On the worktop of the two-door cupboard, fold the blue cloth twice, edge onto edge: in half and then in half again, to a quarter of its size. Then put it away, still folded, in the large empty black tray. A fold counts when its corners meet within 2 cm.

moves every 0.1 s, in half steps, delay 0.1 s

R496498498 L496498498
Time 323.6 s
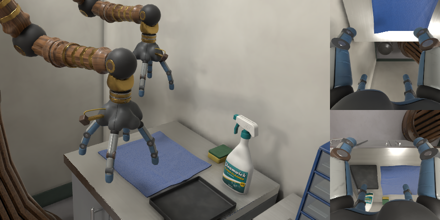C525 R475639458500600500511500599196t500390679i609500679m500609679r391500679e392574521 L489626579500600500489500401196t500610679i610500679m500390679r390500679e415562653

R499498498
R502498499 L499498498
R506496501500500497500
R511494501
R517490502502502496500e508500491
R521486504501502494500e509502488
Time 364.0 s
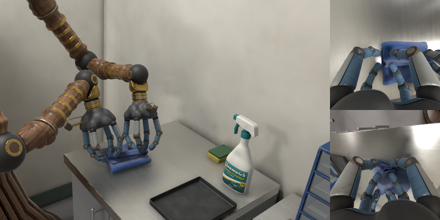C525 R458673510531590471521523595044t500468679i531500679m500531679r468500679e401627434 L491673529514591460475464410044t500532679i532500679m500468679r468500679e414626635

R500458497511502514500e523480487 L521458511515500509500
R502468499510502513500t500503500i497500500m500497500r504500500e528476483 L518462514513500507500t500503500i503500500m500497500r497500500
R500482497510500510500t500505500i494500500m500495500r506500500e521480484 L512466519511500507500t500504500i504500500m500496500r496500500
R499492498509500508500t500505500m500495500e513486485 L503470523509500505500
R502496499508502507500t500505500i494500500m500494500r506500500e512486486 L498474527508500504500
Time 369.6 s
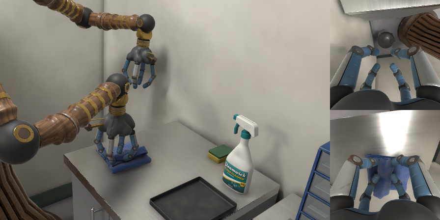C525 R467676514500600500520500598056t500462679i538500679m500538679r463500678e415612423 L478643621492599494480492402052t500536679i536500679m500464679r464500679e400584688

Rt500503500i497500500m500497500r502500501
Rt500506500i495500500m500495500r504500501
Ri495500500m500495500
Rt500506500i495500500m500494500r506500500
Rt500506500i494500500m500494500r506500500
Rt500506500i494500500m500494500r507500500
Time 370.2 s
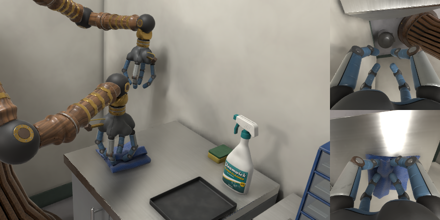C525 R467676514500600500520500598045t500468679i533500679m500533679r466500679e415612423 L478643621491599494480492402052t500536679i536500679m500464679r464500679e401584688

Rt500506499i494500499m500494499r507499499
Rt500507499i494500499m500494499r507499499
Ri494500500m500494500r507499499
Rt500506500i495500500r507500499
Rt500506500i494500500m500495500r507500499
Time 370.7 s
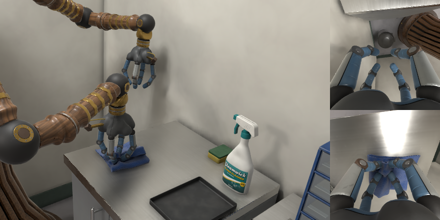C525 R467676514500600500520500598029t500477679i526500679m500525679r473500680e415612423 L478643621491599494480492402052t500536679i536500679m500464679r464500679e400584688

Rt500506499i493500499m500494499r508500499
Rt500507499i492499499m500493499r503499499
Rt500503498i491499498m500493499
Rt500502499i496499498m500493499
Rm500492499
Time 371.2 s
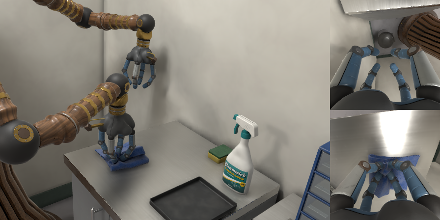C525 R467676514500600500520500598020t500481680i522501681m500520680r475500681e415612423 L478643621492599494480492402052t500536679i536500679m500464679r464500679e400584688

Rt500503499i493499497m500496498r504500498
Rt500514493i477499489m500482489r520500490
Rt500525485i463499477m500467477r535500479
Rt500531478i455499466m500459467r543500469
Rt500529480m500462469r539501471
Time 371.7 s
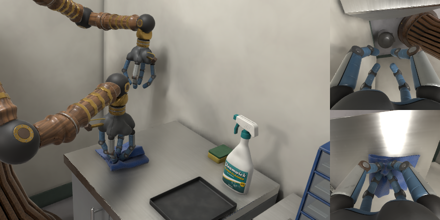C525 R467676514500600500520500598011t500483679i518501680m500514678r480499678e415612423 L478643621491599494480492402052t500536679i536500679m500464679r464500679e401584688

R496494501
R494488505m500463470
R491488507i459499468
R489490509
R489494511
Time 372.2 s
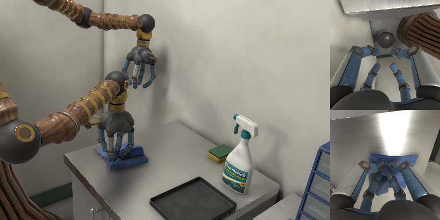C525 R465674515500600500520500598009t500484678i517501679m500513677r482499678e416612424 L478643621491599494480492402052t500536679i536500679m500464679r464500679e400584688

R487496513
R489498509
hold
hold
R499498498
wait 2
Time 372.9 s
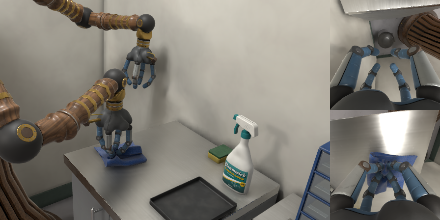C525 R464673518500600500520500598009t500484678i517501679m500513677r482499678e416612425 L478643621491599494480492402052t500536679i536500679m500464679r464500679e401584688

R499500498
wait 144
R498502497
R499508496t500526482i461499471m500465473r535501474
R498510497t500521487i468499479m500472481r528501482
R498508497t500518489i473499482m500477484r523501485
Rt500509493i483499488m500487490r514501490
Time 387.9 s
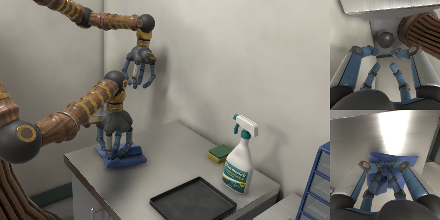C525 R464675517500600500520500598010t500484678i517501679m500513677r482499678e415613425 L478643621491599494480492402052t500536679i536500679m500464679r464500679e400584688

Rt500493498i503499496m500507498r496501497
Rt500482500i517499500m500521501r484501501
Rt500480501i519499500m500524502r482501502
Rt500483502i518499502m500522503r483500503
Rt500494501i508500501m500509502r488500502
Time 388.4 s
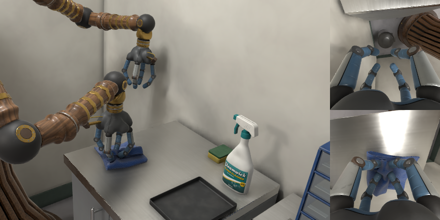C525 R464675517500600500520500598042t500468678i530500678m500529677r469500678e415613425 L478643621491599494480492402052t500536679i536500679m500464679r464500679e401584688

Rt500500501i501500500m500501500r492500501
Rt500505498i494500498m500494498r505500498
Rt500510496i485500494m500485494r518500494
R499496498t500515493i478500490m500478490r526500490
R499476498t500511495i483500493m500483493r520500492
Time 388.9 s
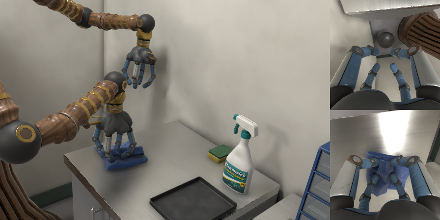C525 R464675517500600500520500598047t500466677i532500677m500533677r465500677e415613425 L478643621491599494480492402052t500536679i536500679m500464679r464500679e401584688

R499458498t500504499i494500499m500494499r507500498
R499458498t500498502i503500503m500502503r499501502
R501470494t500500501i500500501m499500501r501501500
R510484490t500511496i486500493m499486493r515501492
R521496484500502500500t500521489i473500483m499472482r529501482
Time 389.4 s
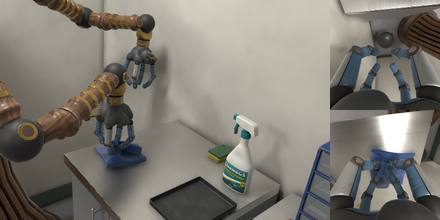C525 R464667517500600500520500598029t500474675i522500673m501522674r478499674e417611425 L478643621491599494480492402052t500536679i536500679m500464679r464500679e400584688

R535500473500504500500t500519489i474500483m499473482r528501482
R547500463500506500500t500517490i476500484r526502483e511480489
R560500456500508500500m499476484
R563500454500508500500
R539500469502506499500i475500485r526502483
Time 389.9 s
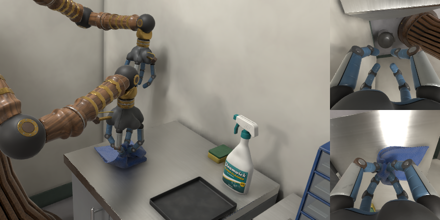C525 R476667509500600499524501597015t500481673i516500671m501516671r484498672e420607422 L478643621492599494480492402052t500536679i536500679m500464679r464500679e400584688

Ri475500484m498475483
Rt500517490r526502482
R497496500499500498500i474500483
R499498498499500498500m498474482r527502481
Rt500518489
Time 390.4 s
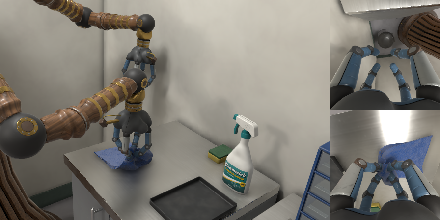C525 R481667505500600500527500596015t500481673i516500672m502516672r484499673e420606421 L477643621492599494480492402052t500536679i536500679m500464679r464500679e400584688

hold
Ri473500482
Rm498473482r528501481
hold
Rt500519488r528501480
R497498500m498473481
R490498503500496500500i472500481
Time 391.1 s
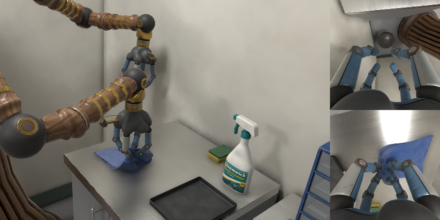C525 R481667505500600500527500596015t500481674i516500672m502516673r484498673e420606421 L478643621491599494480492402052t500536679i536500679m500464679r464500679e400584688

R479500509500488500500
R476500511500484500500
R476500511500484500500
R476502511500484500500
R477502510500484500500
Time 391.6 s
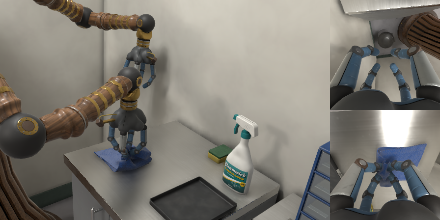C525 R476667508500600499515501599015t500481674i515500673m501516673r484498674e420606421 L478643621491599494480492402052t500536679i536500679m500464679r464500679e400584688

R477506510500486500500m499472480r529502479
R477512510501486502500
R479516509501486502500
R481518508500488500500
R486514505500492500500
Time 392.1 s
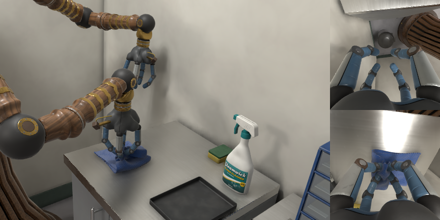C525 R471671511500600499501501600015t500481674i515501672m500516673r484497674e419606421 L478643621491599494480492402052t500536679i536500679m500464679r464500679e400584688

hold
hold
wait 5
R497498500502498499500
hold
hold
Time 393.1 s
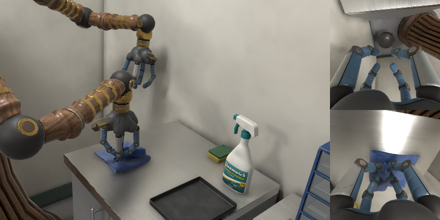C525 R470672512500600500498500600015t500481674i515501672m500516673r484497674e419607421 L478643621491599494480492402052t500536679i536500679m500464679r464500679e400584688

hold
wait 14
R488500501
R479502506
R482504506
R490506503m500473481r529503480
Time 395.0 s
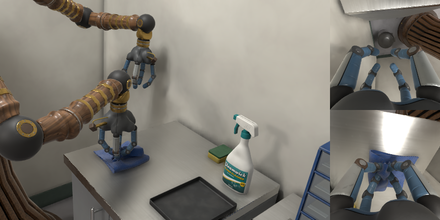C525 R467673513500600500498500600015t500481674i515501672m500516673r484497674e418607421 L478643621491599494480492402052t500536679i536500679m500464679r464500679e400584688

R493510501t500513493i482499489m500481488r520503487
R496514501t500499500i500499500m500499499r502503498
Rt500485504i518499506m500517505r483503504
Rt500482504i522499506m500520505r480503505
Rt500483503i522499505m499520504r480503504
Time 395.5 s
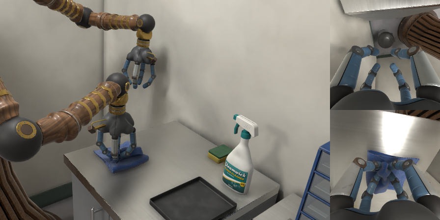C525 R467675514500600500498500600032t500473677i524500676m500524676r475499676e417609422 L478643621491599494480492402052t500536679i536500679m500464679r464500679e400584688

Rt500494501i510500502m500509502r490501502
Rt500501500i501500500m500502500r498500500
Rt500499500i500500499m500501500r499500500
Rt500499500
Rt500497500i502500500m500502500r498500500
Rt500497500i504500500m500504500r496500500
Rt500497500
hold
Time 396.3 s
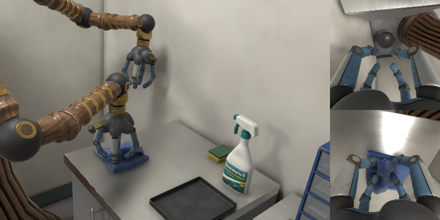C525 R467675514500600500498500600060t500460679i539500679m500539679r461500679e417609422 L478643621491599494480492402052t500536679i536500679m500464679r464500679e400584688

Rt500498500i503500500m500502500r497500500
Rt500497500i503500500m500503500r496500500
R498498497t500497500
hold
Rt500497500i503500500m500503500r498500500
Rt500497500i504500500m500504500r497500500
Rm500503500
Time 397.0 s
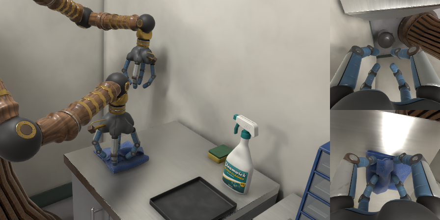C525 R467675514500600500498500600072t500454679i545500679m500545679r455500679e417609422 L478643621491599494480492402052t500536679i536500679m500464679r464500679e400584688

hold
Rt500497500i502500500m500502500r497500500
R499498498t500496500i503500500m500503500r496500500
Rt500497500
hold
Rt500498500i503500500m500503500r497500500
Rt500497500i503500500m500504500r497500500
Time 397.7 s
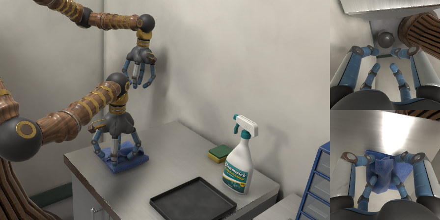C525 R467675514500600500498500600082t500449679i551500679m500550679r450500679e417609422 L478643621491599494480492402052t500536679i536500679m500464679r464500679e400584688

R497498500m500503500
hold
Rt500498500i503500500m500502500r497500500
Rt500497500i504500500m500503500r496500500
R498498497i503500500
Re508494501
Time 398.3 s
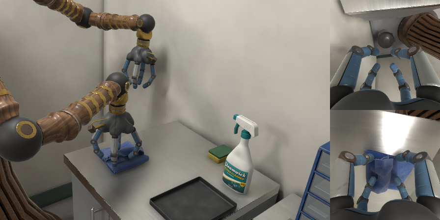C525 R467675514500600500498500600092t500444679i556500679m500555679r445500679e417609422 L478643621491599494480492402052t500536679i536500679m500464679r464500679e400584688

Rt500498500i501500500m500502500r498500500
Ri501500500
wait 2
R497496500
R497484500
R499474498
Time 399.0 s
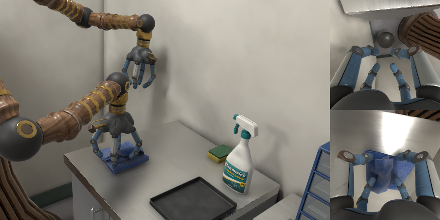C525 R467675514500600500498500600096t500442679i557500679m500558679r442500679e418608422 L478643621491599494480492402052t500536679i536500679m500464679r464500679e400584688

R498470497
R499470498
R497470500
R497472500
R499482498
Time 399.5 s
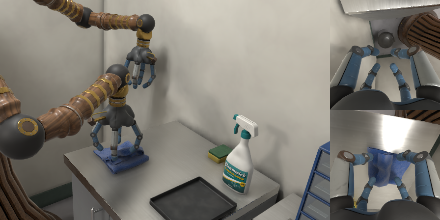C525 R467667514500600500498500600096t500442679i557500679m500558679r442500679e419606421 L478643621491599494480492402052t500536679i536500679m500464679r464500679e400584688

hold
hold
hold
R500502500500504500500t500506500i494500500m500494500r505500500
R501506502500508500500t500512500i489500500m500488500r511500500
R504508502500508500500t500512500i488500500m500488500r511500500
